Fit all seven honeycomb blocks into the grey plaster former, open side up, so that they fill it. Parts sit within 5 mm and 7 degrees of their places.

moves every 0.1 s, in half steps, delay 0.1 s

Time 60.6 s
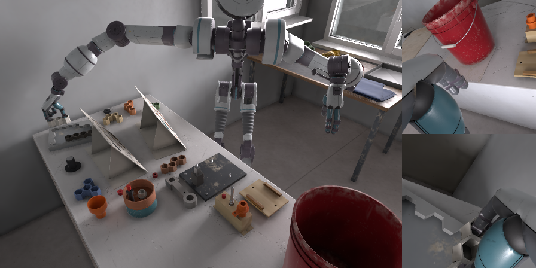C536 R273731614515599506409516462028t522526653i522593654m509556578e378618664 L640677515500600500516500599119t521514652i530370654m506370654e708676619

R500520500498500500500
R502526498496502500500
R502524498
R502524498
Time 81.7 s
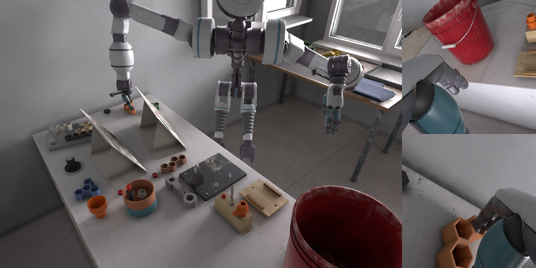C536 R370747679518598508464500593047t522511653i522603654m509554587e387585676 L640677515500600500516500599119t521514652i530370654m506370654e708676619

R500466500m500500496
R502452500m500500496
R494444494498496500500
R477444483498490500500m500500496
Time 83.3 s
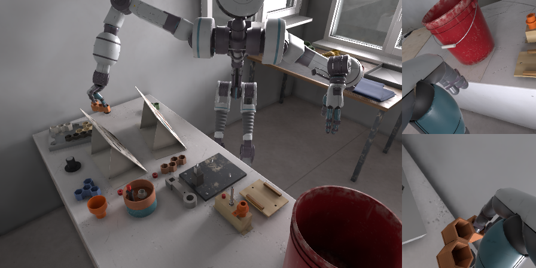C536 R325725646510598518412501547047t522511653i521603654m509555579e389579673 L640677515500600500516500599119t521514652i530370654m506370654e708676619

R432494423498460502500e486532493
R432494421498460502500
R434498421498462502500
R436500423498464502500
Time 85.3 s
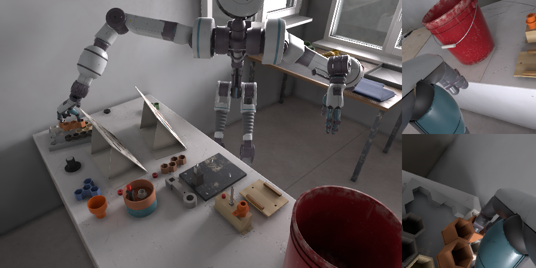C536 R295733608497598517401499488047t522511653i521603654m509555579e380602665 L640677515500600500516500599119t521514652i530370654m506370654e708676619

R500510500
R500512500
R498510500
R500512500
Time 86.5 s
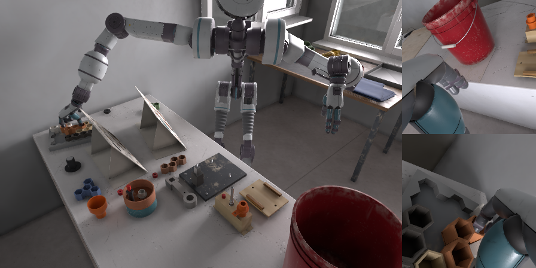C536 R295741608497599516401499488047t521512653i521603654m509555579e379608664 L640677515500600500516500599119t521514652i530370654m506370654e708676619

R500514500
R500512500
R500508500
hold
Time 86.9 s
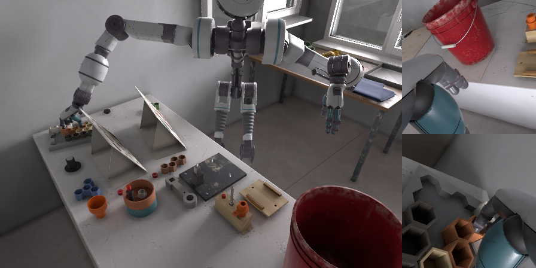C536 R295744608497599516401499489047t520512653i521603654m509555579e379610663 L640677515500600500516500599119t521514652i530370654m506370654e708676619

R500504500
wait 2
Rt501515499i501485499
Rt500499500i500499500
Ri500501500
hold
Rt500500501i500501500
Rt500499500
Rt500496500i500504500m500500501
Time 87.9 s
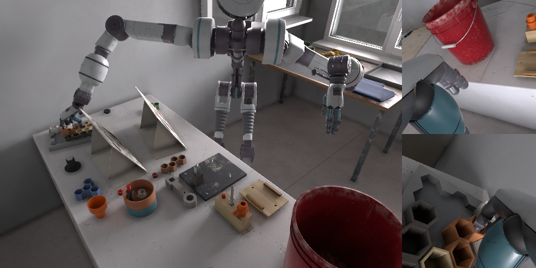C536 R295745608497599516401499489051t520509653i521606654m509555579e379610663 L640677515500600500516500599119t521514652i530370654m506370654e708676619

Rt501494499i501507500m500499506
Rt501496500m500500507
Rt501499500i501502500m500500507
Ri500499500m500500507
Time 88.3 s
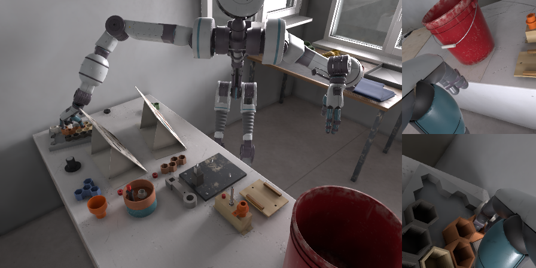C536 R295745608497599516401499489059t521504653i522612654m509555586e379610663 L640677515500600500516500599119t521514652i530370654m506370654e708676619

Rm500499506
R500492500m500500505
R500476502
R500456504500498498500m500500501
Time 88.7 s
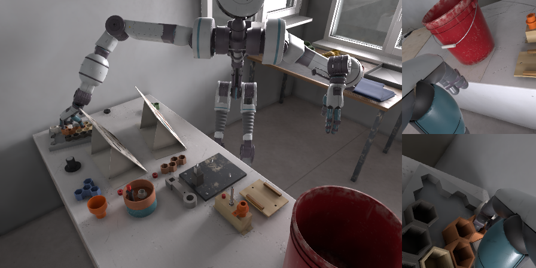C536 R295744609497599516401499489057t521505653i522611654m509554592e379608663 L640677515500600500516500599119t521514652i530370654m506370654e708676619

R502444504498496498500
R504436510496490498500
R507436522492482498500
R507434528490474498500
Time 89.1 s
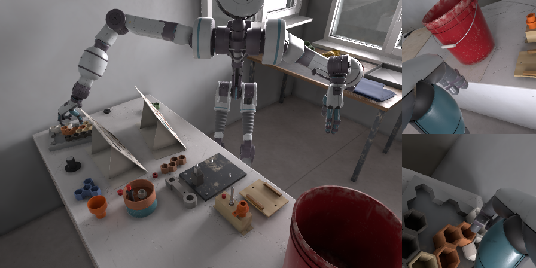C536 R295732610497599515401499484057t521505653i522611654m509554593e382596667 L640677514500600500516500599119t521514652i530370654m506370654e708676619

R506436532490472498500
R502436532490472496500
R501442530490474494500
R497444528490476496500e520432469
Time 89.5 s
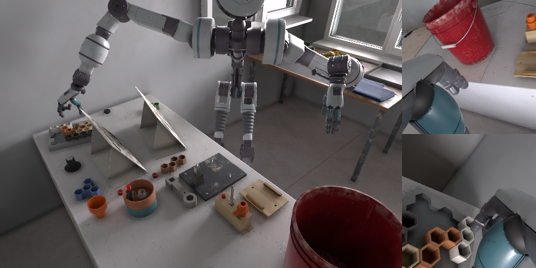C536 R296719616496600507406499465057t521505653i522611654m509554593e387581670 L640677515500600500516500599119t521514652i530370654m506370654e708676619

R495458520492482498500e513440443
R495470512494488498500e506452422
R498482508496490496500e502466424
R494482508496490498500e503474438
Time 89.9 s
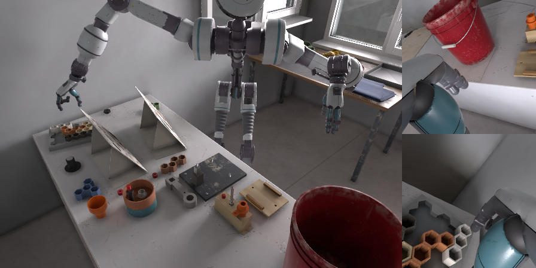C536 R295711619498600502411499454057t521505653i522611654m509554593e389571658 L640677515500600500516500599119t521514652i530370654m506370654e708676619

R498482510496492498500e504482458
R497480512496492498500e503486476
R495478516496490498500e503490478
R495478514498490498500e503492480
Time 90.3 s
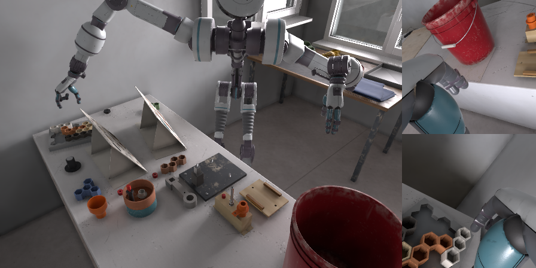C536 R295706621499600499415499448057t521505653i522611654m509554593e390568651 L640677515500600500516500599119t521514652i530370654m506370654e708676619

R500490508498494498500
hold
hold
hold
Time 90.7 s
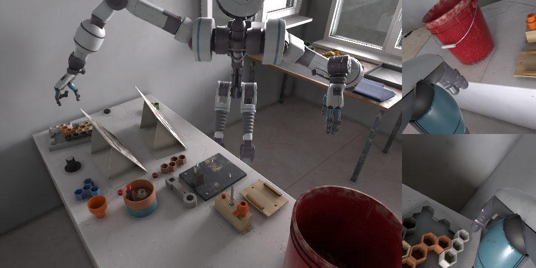C536 R294704623500600498417499445057t521505653i522611654m509554593e390568650 L640677515500600500516500599119t521514652i530370654m506370654e708676619

B499500504
B498499513
B496498525
B493496538
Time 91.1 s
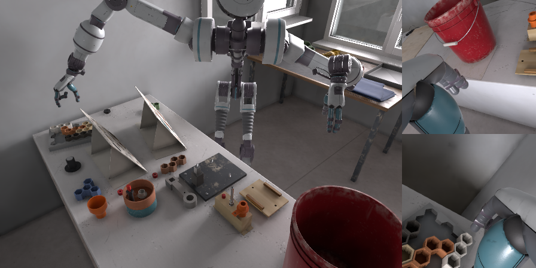C536 R295704615500600498419499442057t521505653i522611654m509554593e390568646 L644678518500600500512500599119t521514652i530370654m506370654e709676626

B491495549
B490494559
B489494566
B487493573
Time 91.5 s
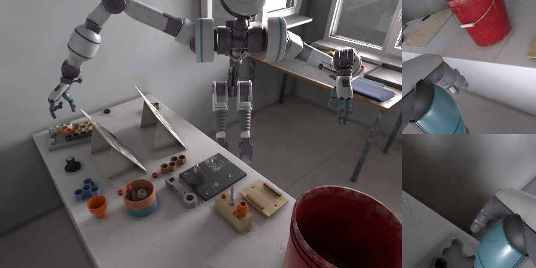C536 R303704578500600498429499430057t521505653i522611654m509554593e392568624 L663677540500600500496500600119t521514652i530370654m506370654e710676656

B487493577
B486492580
B486492581
B486492580
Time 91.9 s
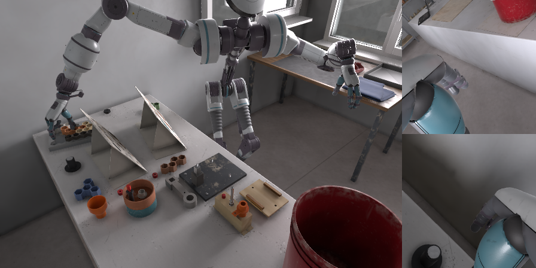C536 R324704529501600498447499415057t521505653i522611654m509554593e400568594 L684677574500600500473500596119t521514652i530370654m506370654e702676698

B487493577
B488493571
B489494564
B491495555
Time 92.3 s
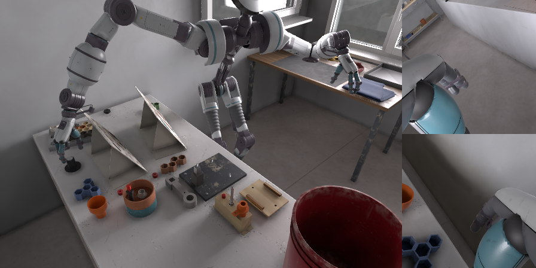C536 R353704490501600499466499406057t521505653i522611654m509554593e414568569 L695677609500600500454500589119t521514652i530370654m506370654e687676734

B492496546
B494497534
B496498522
B498499510
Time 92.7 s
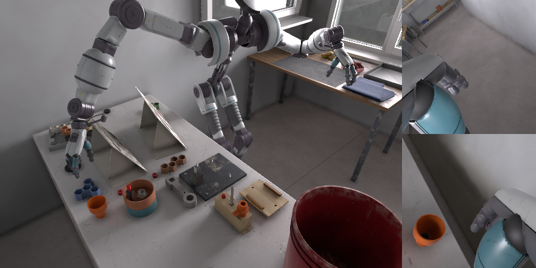C536 R370704473501600499476499403057t521505653i522611654m509554593e422568558 L698677628500600500445500583119t521514652i530370654m506370654e676676751

hold
hold
hold
hold
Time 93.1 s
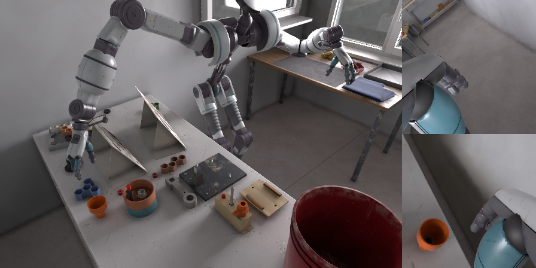C536 R371704472501600499477499403057t521505653i522611654m509554593e422568557 L698677628500600500444500583119t521514652i530370654m506370654e676676752

R492514508500492498500t500502500i500497500
R483530515498484494500t500506500i500494500
R471550521498478490500t500509500i500491500
R465562522499472488500t500511500i500494500
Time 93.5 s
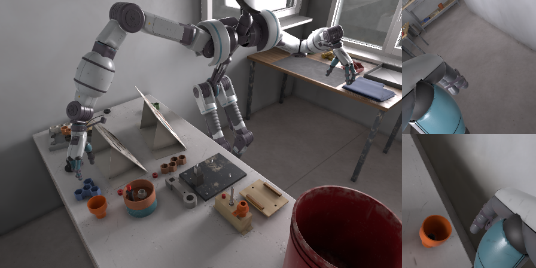C536 R368709474505600498486499401049t522510653i522605654m509554593e419574557 L698678628500600500444500583119t521514652i530370654m506370654e676676752

R457572526501468486500t500505500i500494500
R455574528501466486500t500504500i500495500
R459574528501468486500t500498500i500499500
R467568524501470488500t500506500i500494500m500500499
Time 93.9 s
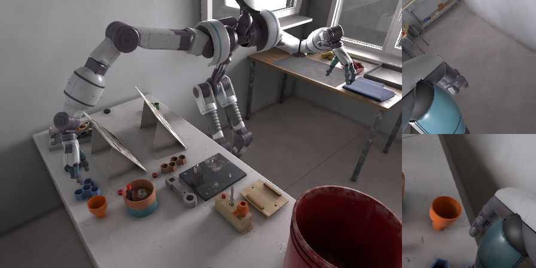C536 R359726481516599502513500401041t522515653i522599654m509554593e411597555 L698677628500600500444500583119t521514652i530370654m506370654e676676752

R477558523500478492500t500501500i500499500m500500501
R487542517500484494500t500502500i500498500m500500501
R498522510i500501500
R500508504t500501500
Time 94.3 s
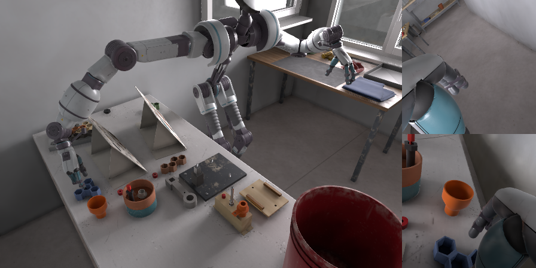C536 R357734484519598504523500403037t522518653i522597654m509554593e407612556 L697677628500600500444500583119t521514652i530370654m506370654e676676752

R500500500500500500500
hold
hold
R500514500
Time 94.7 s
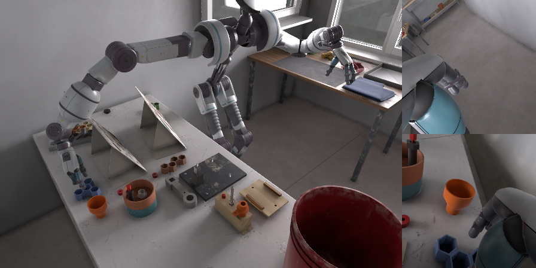C536 R357734484520598504523500403037t522519653i522597654m509554593e407612556 L698677628500600500444500583119t521514652i530370654m506370654e676676752

R502526502
R502534504500498500500
R500532500
R500530500
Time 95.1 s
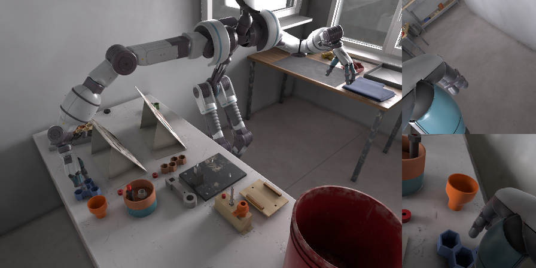C536 R357740484519598505524500403037t522519653i522597654m509554593e407618556 L698677628500600500444500583119t521514652i530370654m506370654e676676752

R500528502
R500524502
R500524500
R498520500
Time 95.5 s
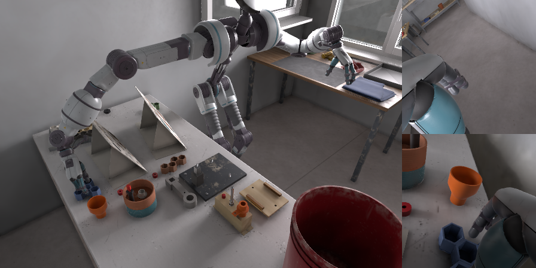C536 R357746484520598505524500403037t522519653i522597654m509554593e406623557 L698677628500600500444500583119t521514652i530370654m506370654e676676752

R498514500
hold
hold
R500500498
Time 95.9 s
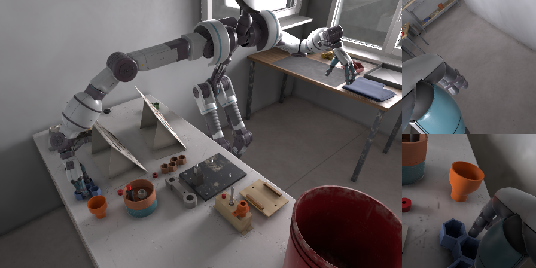C536 R357747484519598504524500403037t522519653i522597654m509554593e406625557 L698677628500600500444500583119t521514652i530370654m506370654e676676752

hold
Rt500501500i500499500
Rt500505500i500495500
Rt500508500i501492500
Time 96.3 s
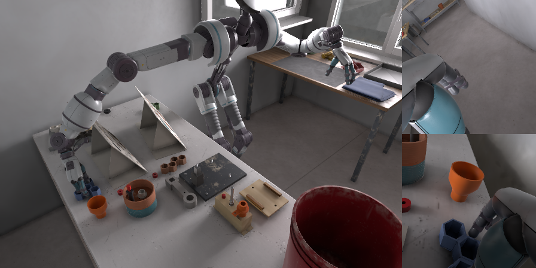C536 R357747484519598504524500403035t522520653i522596654m509554593e406625557 L698677628500600500444500583119t521514652i530370654m506370654e676676752

Rt500511500i501490500
Rt500506500i501494500
Rt500504499i500496499m500500498
R500500500t501514497i502486497m500499496
Rt502524494i503477494
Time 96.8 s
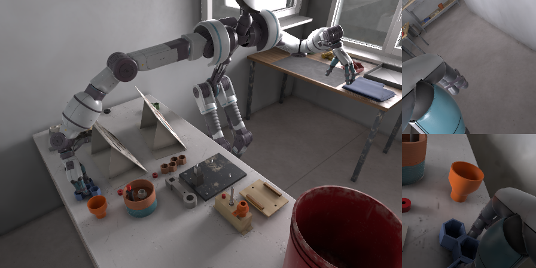C536 R357747484519598504524500403025t522526653i522589654m509554592e406625557 L698677628500600500444500583119t521514652i530370654m506370654e676676752

R500498500t502525494i503476494m500500496
R500486500t502528493i504473493m500500496
R500472500m500500496
R500454500m500500496
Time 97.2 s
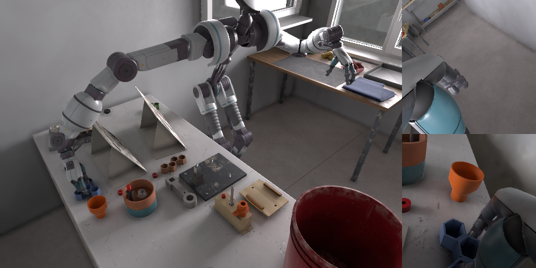C536 R357746484519598504524500403023t521527653i522588654m509554587e406623557 L697677628500600500444500583119t521514652i530370654m506370654e676676752

R500444502500502500500m500500496
R494442506500512500500
R488448509500522500500m500500496
R481452515502528500500
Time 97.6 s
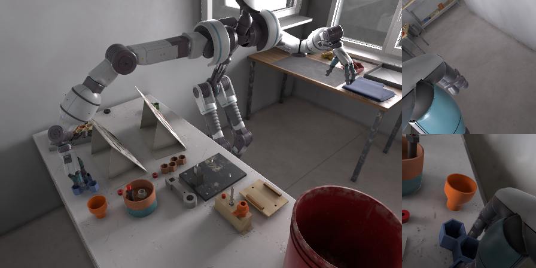C536 R356735485519598503518499402023t521527653i522588654m509554583e408610556 L698677628500600500444500583119t521514652i530370654m506370654e676676752

R479454517502532498500
R479458517500534500500m500502498
R481462517500536500500
R483464517500532500500
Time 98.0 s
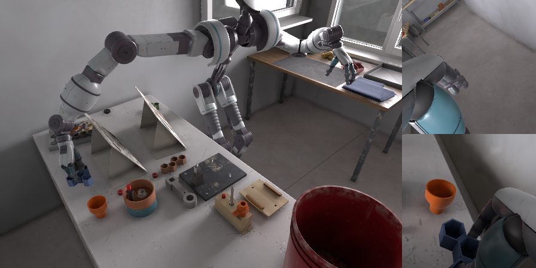C536 R351726488520598499494500400024t521527653i522588654m509555579e410597556 L698677628500600500444500583119t521514652i530370654m506370654e676676752

R485466517502528500500
R489474513502522500500
R492482510500516502500
hold
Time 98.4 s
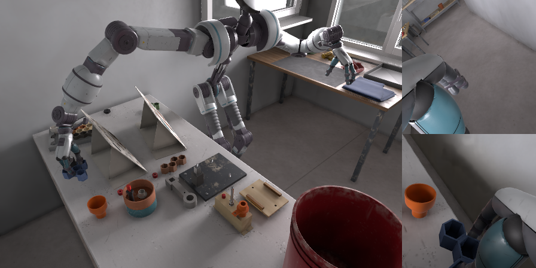C536 R349720491520598495475500403024t521527653i522588654m509556579e412589557 L698677628500600500444500583119t521514652i530370654m506370654e676676752

R496496502500502500500
hold
R500500500
hold
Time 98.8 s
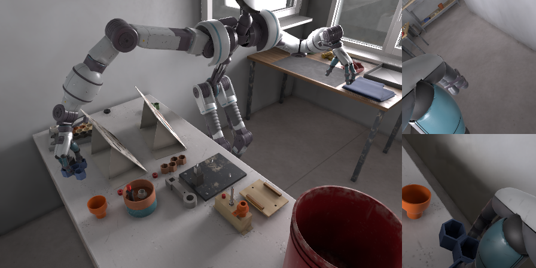C536 R348720491519598495473500404024t521527653i522588654m509556579e412589557 L698677628500600500444500583119t521514652i530370654m506370654e676676752

hold
hold
R502498500
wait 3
R500498500 B500500496
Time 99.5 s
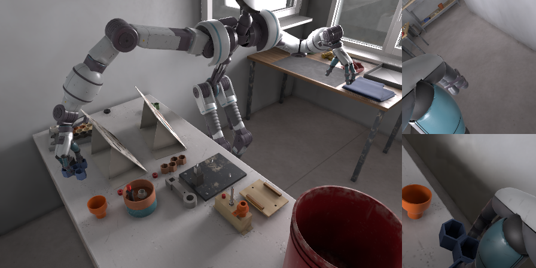C536 R348720491519598495473500404024t521527653i522588654m509556579e412589557 L698677628500600500444500583119t521514652i530370654m506370654e676676752

B500500484
Rt504528493 B499500467
B499500451
B499500439
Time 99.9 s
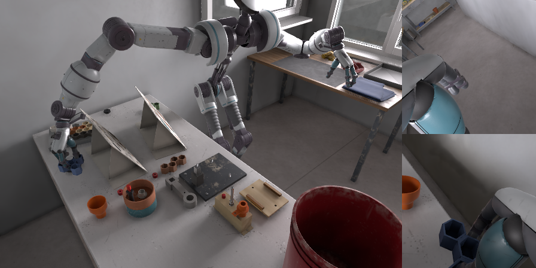C536 R334720508519598493465500406024t522527653i522588654m509556579e403589568 L694678615500600500451500587119t521514652i530370654m506370654e682676740

B499500432
B498500429
B498499432
B499499440
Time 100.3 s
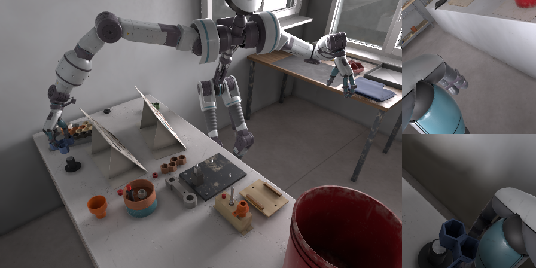C536 R306720553517598490447500415024t522527653i522588654m509556579e385589597 L679677586500600500470500595119t521514652i530370654m506370654e693676710

B499500453
B500500468
B500500485
hold
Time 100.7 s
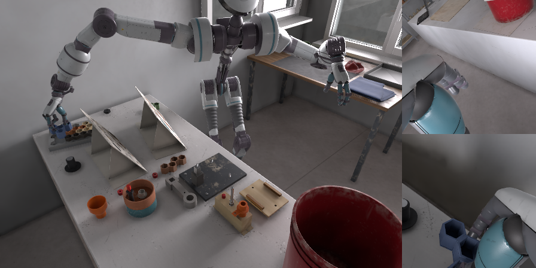C536 R294720577516598487439500421024t522527653i522588654m509556579e378589614 L670677572500600500480500598119t521514652i530370654m506370654e697676694

R500498498
hold
hold
hold
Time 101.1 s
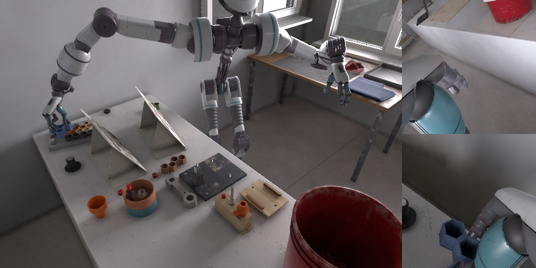C536 R295720577516598488439500421024t522527653i522588654m509556579e378589613 L670677573500600500480500598119t521514652i530370654m506370654e696676695

hold
hold
R500500504500504500500
R498502510500510500500
R495506518500516500500
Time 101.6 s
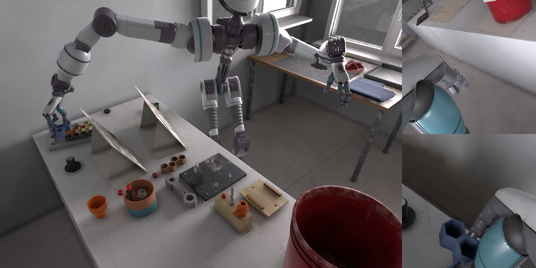C536 R295720577516598487437500423024t522527653i522588654m509556579e379589613 L670677572500600500480500598119t521514652i530370654m506370654e696676695

R491510522500520500500
R491516528500524500500
R488520531500528500500
R486524533502534502500
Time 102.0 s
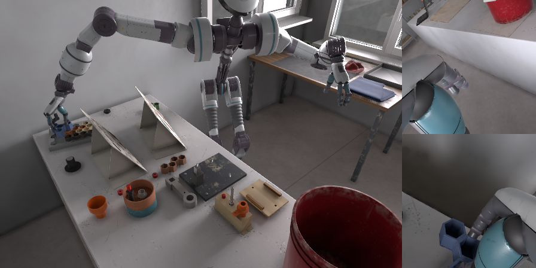C536 R292723583514598485424500435024t522527653i522588654m509556579e378589615 L670677573500600500480500598119t521514652i530370654m506370654e696676695

R486524535502536502500
R488524535502534500500
R488522531500530500500
R491520524500522502500
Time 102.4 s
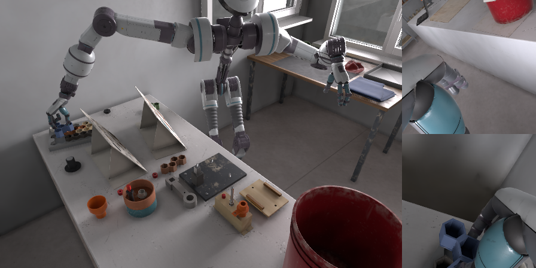C536 R289729590510598482411501455024t522527653i522588654m509556579e378590616 L670677573500600500480500598119t521514652i530370654m506370654e696676695

R493514516500516502500
R496508510
hold
R500500500502500500500
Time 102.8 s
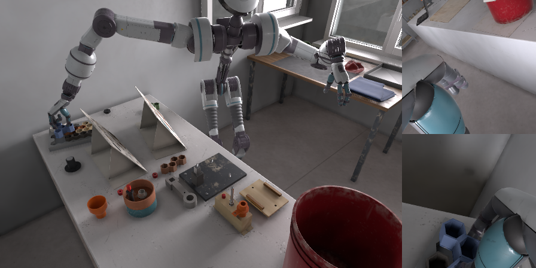C536 R288731592508598481408500461024t522527653i522588654m509556579e377591617 L670677573500600500480500598119t521514652i530370654m506370654e696676695

hold
R500498500
hold
R500502500
R502506500500500502500
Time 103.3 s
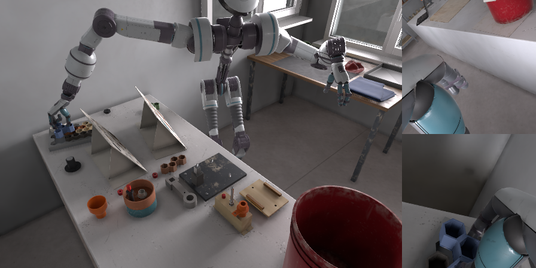C536 R288731592508598482408500461024t522527653i522588654m509556579e377591617 L670677573500600500480500598119t521514652i530370654m506370654e696676695

R502510500
R502510500
R500512500
R500510500
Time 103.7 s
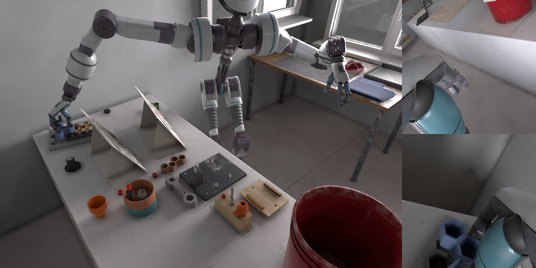C536 R288734592507598482408500461024t522527653i522588654m509556579e377593617 L670677573500600500480500598119t521514652i530370654m506370654e696676695

R500510500
R500510500
R502514500
R502518500
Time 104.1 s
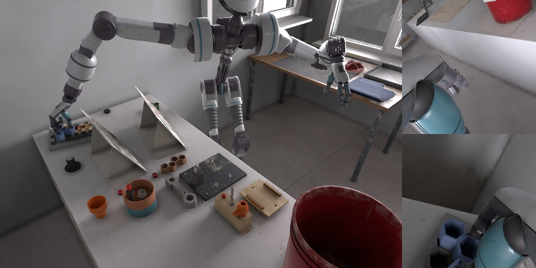C536 R288736592507598482408500461024t522527653i522588654m509556579e376595617 L670677573500600500480500598119t521514652i530370654m506370654e696676695

R500518500
R500516500
R500512500
R500510500
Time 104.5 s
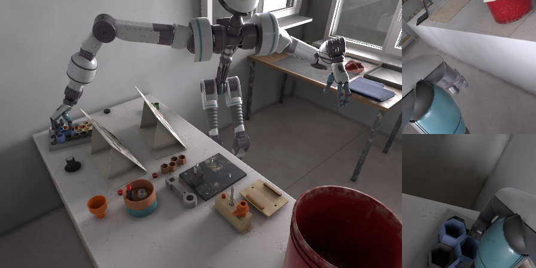C536 R288740592507598482408500461024t522527653i522588654m509556579e375598617 L670677573500600500480500598119t521514652i530370654m506370654e696676695

R500512500
R502514500
R502514500
R500512500
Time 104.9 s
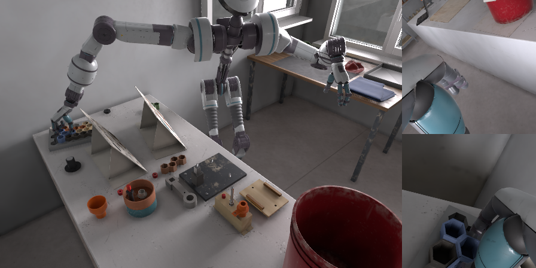C536 R289743592507598482408500461024t522527653i522588654m509556579e375600617 L670677573500600500480500598119t521514652i530370654m506370654e696676695

R500510500
R502508500
hold
hold
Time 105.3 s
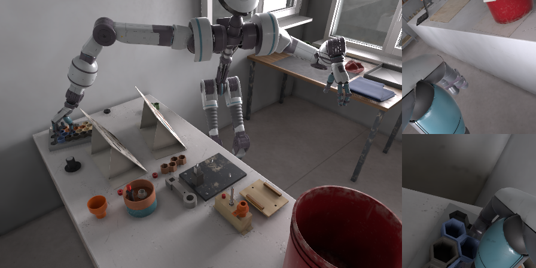C536 R289744592507598482408499461024t522528653i522588654m509556579e375602617 L670677573500600500480500598119t521514652i530370654m506370654e696676695

hold
Rt501520495i503479495
Rt500507499i501493499
Rt500499500i500501500
hold
R500504500t500499500
Rt500499500i500500499
Rt500497500i500502500
Rt500493500i499507500m500499504
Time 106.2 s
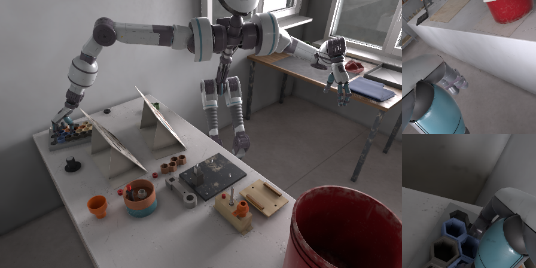C536 R289745592507598482408499461028t522525653i522591654m509556579e374602617 L670677573500600500480500598119t521514652i530370654m506370654e696676695

Rt500493500i499509500m500500507
Ri500505500m500500507
Rt500498500i500501500m500500508
Rm500499506
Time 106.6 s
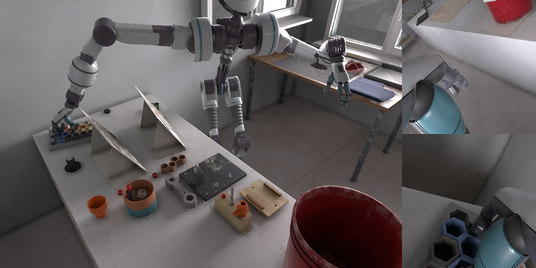C536 R289745592507598482408499461037t522519653i522598654m509555586e374602617 L670677573500600500480500598119t521514652i530370654m506370654e696676695

R500496500m500499506
R500478500t499499500
R502456502500498500500
R517440513500490500500
